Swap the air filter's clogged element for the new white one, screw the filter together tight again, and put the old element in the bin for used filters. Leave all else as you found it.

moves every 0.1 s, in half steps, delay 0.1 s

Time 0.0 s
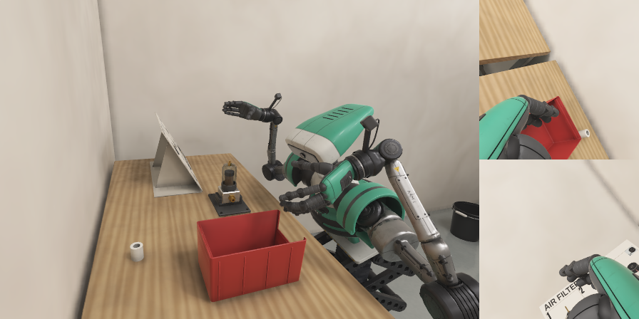C520 R501548540449506414419463546096t515488623i521606624m504606625r487607622l472604602e552636597 L533564395413521544533458585096t515512623i521394624m504394625r487393622l472396602e614611355

hold
R503494501 L503494501
R506484501e502488499 L504484502e504486502
R507472503499500503500e508476497 L506472501499500503500e504476502
R508460502e512466497 L507460500e508466505
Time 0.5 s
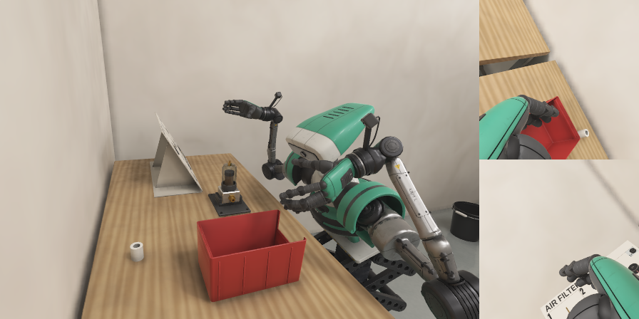C520 R501544540449505414419462546096t515488623i521606624m504606625r487607622l472604602e553633597 L533560395412520544533459585096t515512623i521394624m504394625r487393622l472396602e615607355

R506456501e513458499 L506456501e512454504
R503446501e513446502 L503444501e520440506
R501450502e514448500 L501448502e518444506
R501452502e516452499 L501452502e515450505
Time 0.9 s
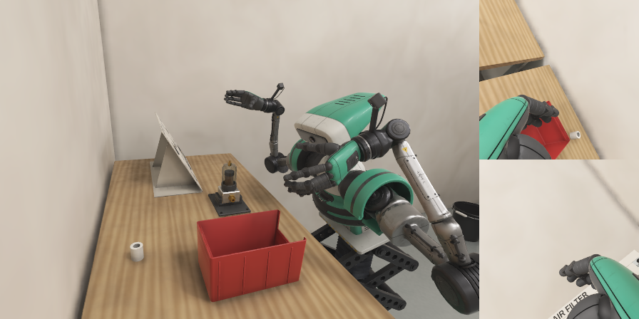C520 R503533540449505414419462545096t515488623i521606624m504606625r487607622l472604602e555622597 L534549395413520544533459585096t515512623i521394624m504394625r487393622l472396602e619596357

R500454500e516454499 L500454500e513452506
R499456498e516454499 L500456500e512454504
R500458500e517456501 L500458500e512454504
R500462500e516460499 L500460500e510458505
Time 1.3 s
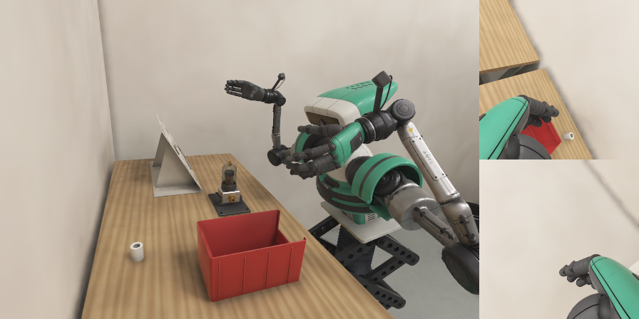C520 R503524540449505414419462545096t515488623i521606624m504606625r487607622l472604602e559612597 L534539395413520544533459585096t515512623i521394624m504394625r487393622l472396602e621585358

R500460500e516458499 L500460500e512458504
R500458500e516456499 L499458498e512456504
R500458500e516456499 L500458500e510454505
R497458499e515454502 L500456500e512452504
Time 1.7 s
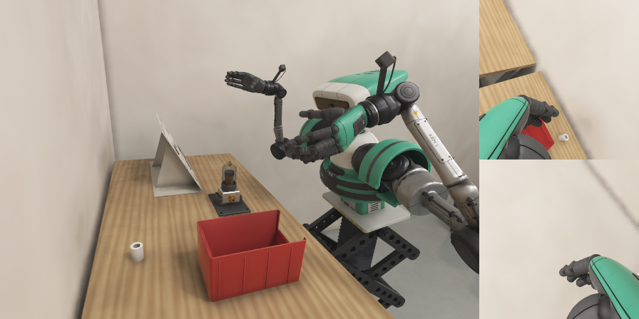C520 R502515540449505414419462545096t515488623i521606624m504606625r487607622l472604602e562603597 L534530395413520544533459585096t515512623i521394624m504394625r487393622l472396602e624576359

R497458499e514454503 L498458501e512452504
R497462499e513458502 L497462499e509456504
R498462501e513458502 L497462499e509458504
R500462500e513458502 L499464498e508458505
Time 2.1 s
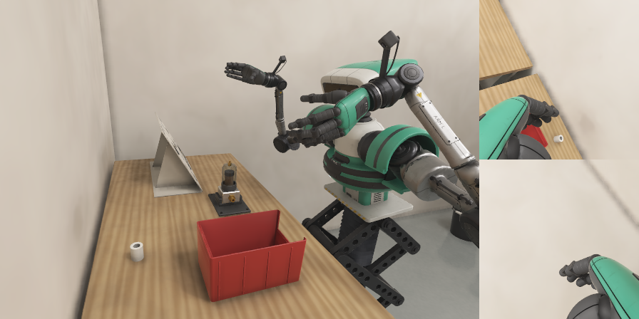C520 R502507540449505414419462546096t515488623i521606624m504606625r487607622l472604602e564596597 L534523395413520544533459585096t515512623i521394624m504394625r487393622l472396602e626568359

R499464498e513458502 L499464498e507460503
R497464499e513458502 L497464499e505460504
R496470500501500497500e514462500 L497468499e500466504
R497478499e515472498 L497478499501500497500e496480505
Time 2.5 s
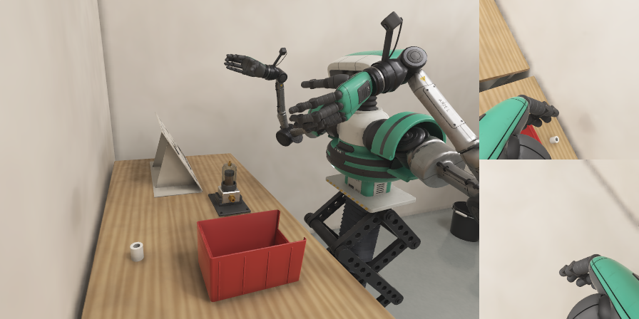C520 R501499540449505414419462546096t515488623i521606624m504606625r487607622l472604602e567587598 L533515395413520544533459585096t515512623i521394624m504394625r487393622l472396602e627559360

R497490499e511484498 L497490499e495490503
hold
R497500499
L500498500
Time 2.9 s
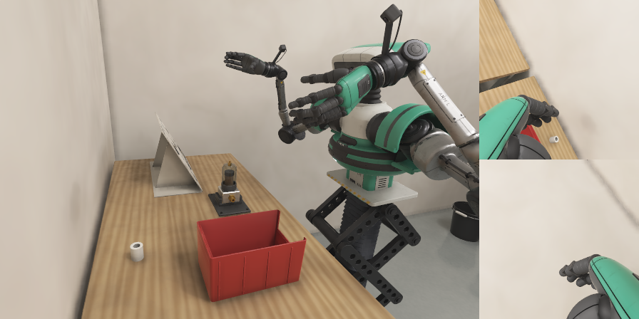C520 R501498540449506414419463545096t515488623i521606624m504606625r487607622l472604602e569583597 L532513395413521544533458585096t515512623i521394624m504394625r487393622l472396602e626557361

hold
hold
B503497502
B510488507
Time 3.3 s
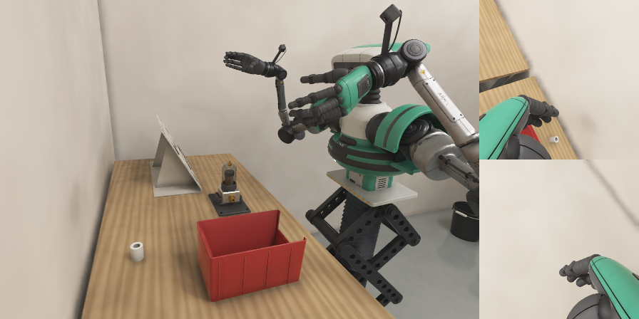C520 R501497540449506414419463545096t515488623i521606624m504606625r487607622l472604602e568583598 L533513394413521544533458585096t515512623i521394624m504394625r487393622l472396602e626557361

B520477513
B528468518
B531465519
B529468518
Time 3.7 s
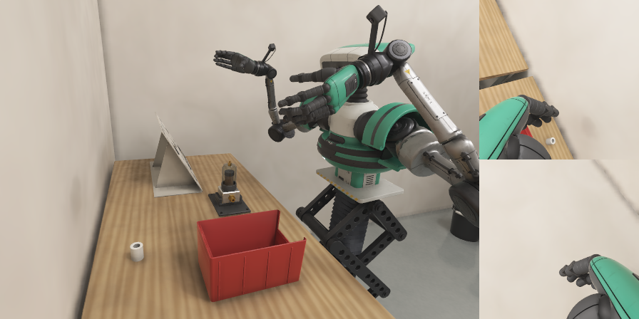C520 R487498542453506412417463542096t515488623i521606624m504606625r487607622l472604602e556583602 L525513399411521540529458586096t515512623i521394624m504394625r487393622l472396602e621557367

B521477513
B510489507
hold
hold
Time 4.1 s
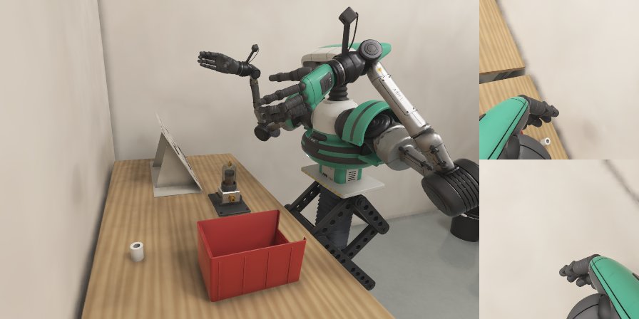C520 R476498544456506410416463539096t515488623i521606624m504606625r487607622l472604602e540583606 L518513402410521537526458587096t515512623i521394624m504394625r487393622l472396602e615557375

hold
hold
hold
hold
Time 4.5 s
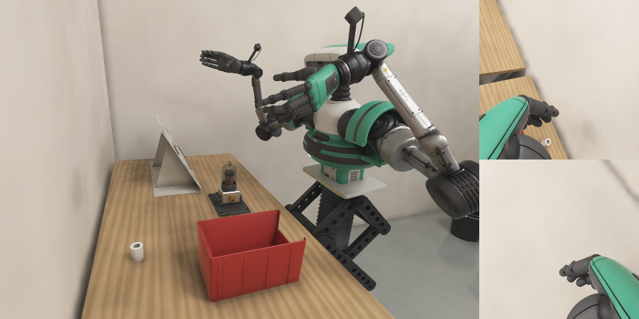C520 R476498544456506411416463539096t515488623i521606624m504606625r487607622l472604602e540583606 L518513402410521538526458587096t515512623i521394624m504394625r487393622l472396602e615557375

hold
hold
Rr500499500
Ri501500500m501500500r500482501l500495503
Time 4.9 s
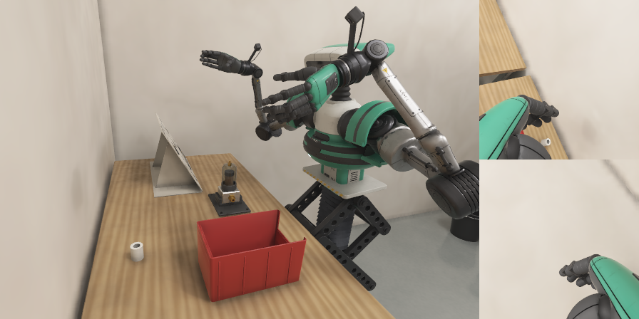C520 R477497544456506411416463539096t515488623i521606624m504606625r487607622l472604602e540583606 L519513401410521538526458587096t515512623i521394624m504394625r487393622l472396602e615557375

Ri502500500r501452490l503467506
R500500500i502500500m502500500r502438461l507440489 L500500500
Rr502456449l507443460
Rr501482461l502470455
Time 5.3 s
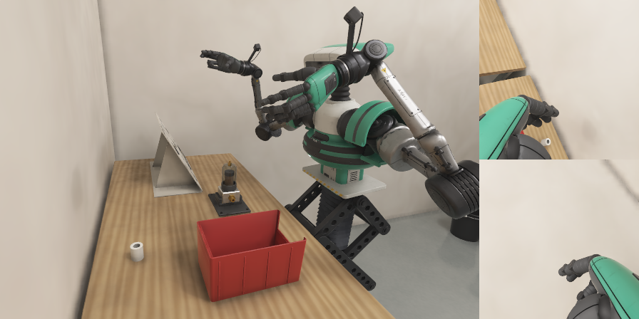C520 R476498544456506411416463539096t515488623i523606624m506606625r489542587l478544591e540583606 L519513401410521538526458587096t515512623i521394624m504394625r487393622l472396602e615557375

Rr501498481l500495470
Rl501501489
Rr500500495l501500496
Rl501500498 Lr500501500
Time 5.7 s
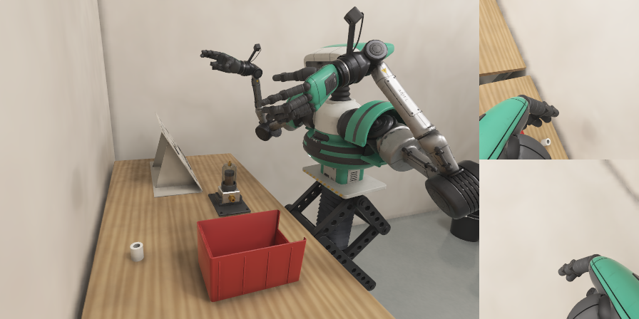C520 R476498544456506411416463539096t515488623i523606624m506606625r490540567l479539561e540583606 L519513402410521538526458587096t515512623i521394624m504394625r487393622l472396602e615557375

Li501500500m501500500r500518501l500505503
Li502500500r501547490l503533506
Li502500500m502500500r502563461l507560489
Lr502544450l507557460
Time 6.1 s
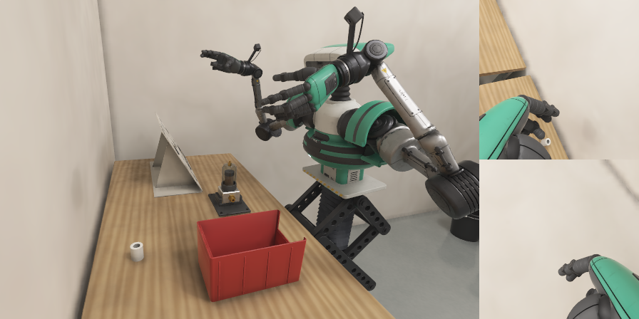C520 R476498544456506411416463539096t515488623i523606624m506606625r490540566l479539560e540583606 L519513401410521538526458587096t515512623i522395624m505394625r488428618l474417609e615557375

Lr501518457l502530455
Ll500505470
Lr501500493l501499489
L498500501t500498501i501505501m500502500l501500496
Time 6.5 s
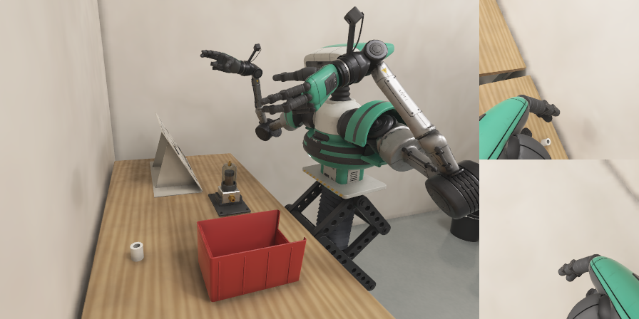C520 R476498544456506411416463539096t515488623i523606624m506606625r490540566l479539560e540583606 L519513401410521538526458587096t515512623i523394624m506394625r489460567l478461563e615557375

L490508504498504497500t500495501m500505500l501500498
L479520508496510493500t500496501r500500499
L466534517494518490500t500496501i500501500m500501500
L453546527489526486500t500499500m500501500
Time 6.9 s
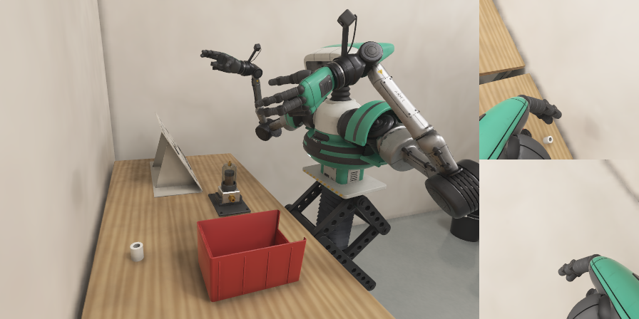C520 R476498544456506411416463539096t515488623i523606624m506606625r490540566l479539560e540583606 L515518404414526543531459586094t515508624i524400625m506398625r490460566l479461560e614557375

L448550537486528485500
L447548547484530486500
L451546554484530486500
L455542556483530487500
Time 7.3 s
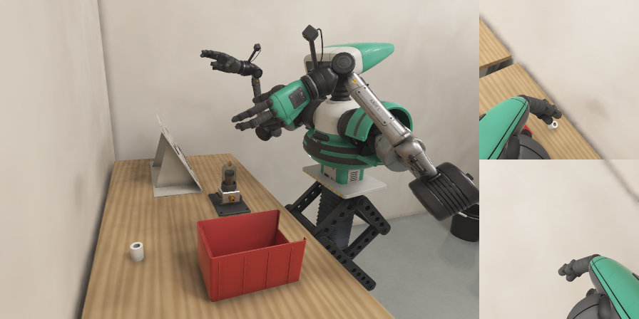C520 R476498544456506411416463539096t515488623i523606624m506606625r490540566l479539560e540583606 L505528412427539555543464583093t515507624i524400625m506399625r490460566l479461560e606558375

L460540560481530488500
L462538564479530489500
L466536566479530489500
L470534566479530492500
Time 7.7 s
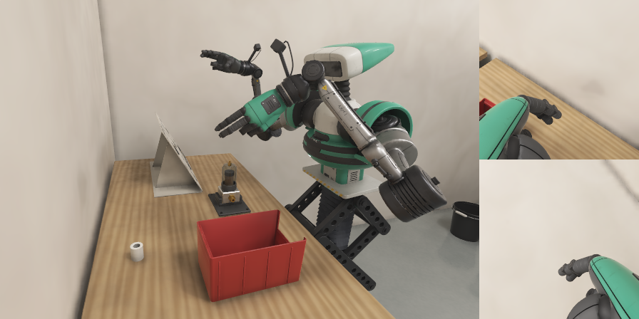C520 R476498544456506411416463539096t515488623i523606624m506606625r490540566l479539560e540583606 L496538427446556564560472575093t515507624i524400625m506399625r490460566l479461560e589562378

L476532567479530492500
L478530568477530493500
L480530567478528495500
L483530567478528495500
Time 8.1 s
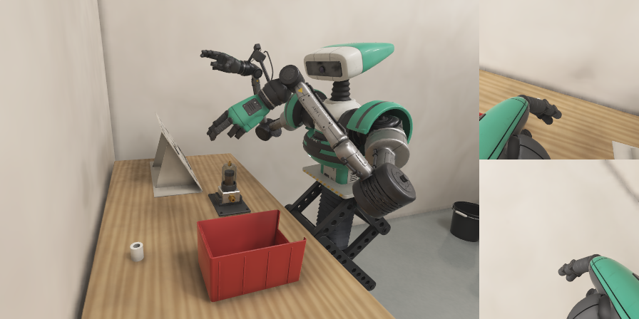C520 R476498544456506411416463539096t515488623i523606624m506606625r490540566l479539560e540583606 L492545442464569563574480564093t515507624i524400625m506399625r490460566l479461560e577562383

L486528565476528496500
L488528564476528496500
L492528564476528496500
L494528563475528497500
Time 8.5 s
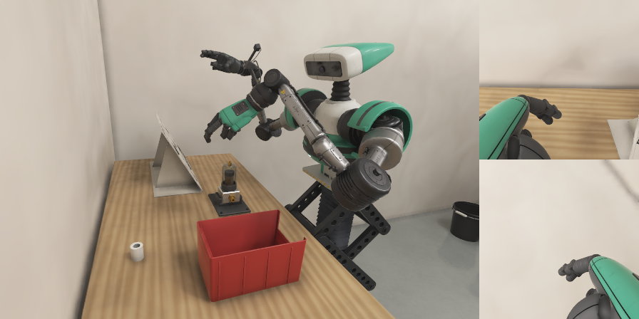C520 R476498544456506411416463539096t515488623i523606624m506606625r490540566l479539560e540583606 L490552456479580556586488550093t515507624i524400625m506399625r490460566l479461560e567562389

L496528559473526498500e462484526
L498528558473526498500e465482527
L500526554473526498500
L502526553473526498500
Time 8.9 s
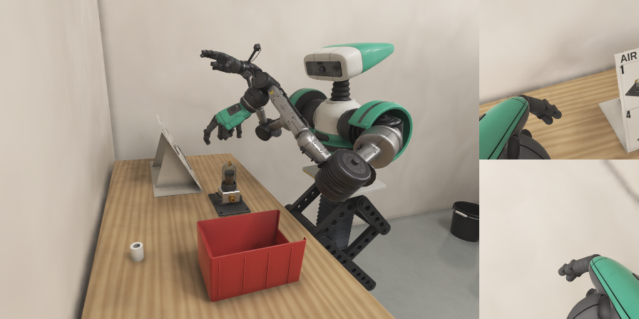C520 R476498544456506411416463539096t515488623i523606624m506606625r490540566l479539560e540583606 L490559468490591541594495534093t515507624i524400625m506399625r490460566l479461560e559558395

L503528550473524498500
L502528548473524498500
L505528546473524498500
L506526543471524499500
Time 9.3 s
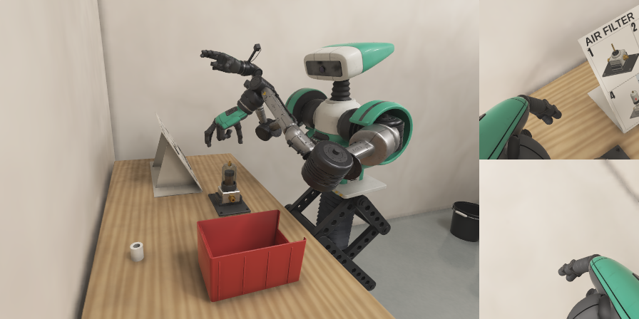C520 R476498544456506411416463539096t515488623i523606624m506606625r490540566l479539560e540583606 L491565477498597523599498517093t515507624i524400625m506399625r490460566l479461560e552556402

L505526539472524501500
L507524534474522500500
L507520526478516499500
L504512518486512500500
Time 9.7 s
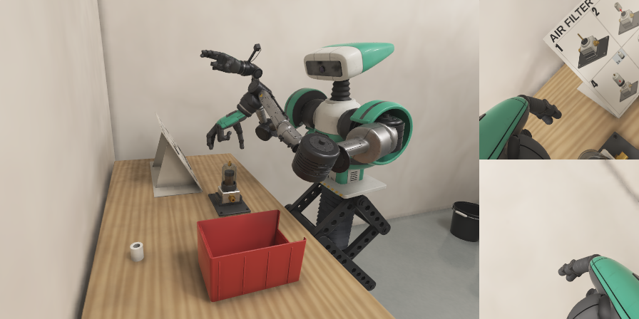C520 R476498544456506411416463539096t515488623i523606624m506606625r490540566l479539560e540583606 L492570484500600503600500501093t515507624i524400625m506399625r490460566l479461560e547553409

L502506511493508500500
L501502502498502501500
hold
hold
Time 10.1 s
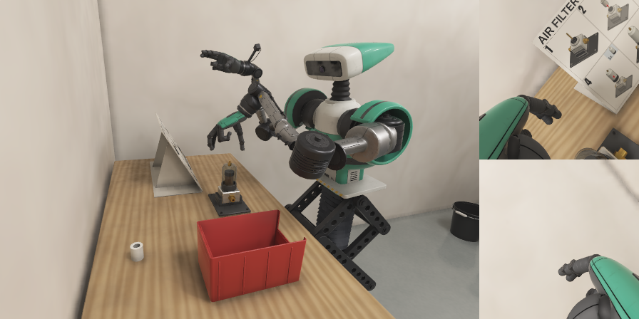C520 R476498544456506411416463539096t515488623i523606624m506606625r490540566l479539560e540583606 L492572485500600500600500498093t515507624i524400625m506399625r490460566l479461560e547553410

L504512500t500496500i500503500m500502500
L511526498t500491500i500508500m500508500
L511544495t500487500i500512500m500512500
L511556495t500487500i500512500m500512500e512522485
